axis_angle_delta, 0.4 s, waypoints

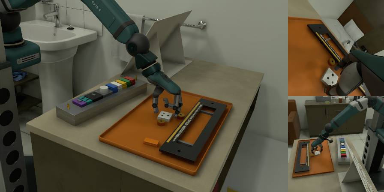R 76 -699 27, -8 -1 -100, 11 -99 0, 32, tips 15 14 124, 15 79 126, 6 43 74. Base. Camera -716 -991 475, 82 39 -43, 45 -89 6

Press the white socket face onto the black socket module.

position: 0.1 0.1 -0.5; rotation: -0.09 0.81 -0.58 0.1; gripper: 3.2; thumb: 0.0 0.0 0.0; index: 0.0 0.0 0.0; middle: 0.0 0.0 0.0
base: 0.0 0.0 0.0
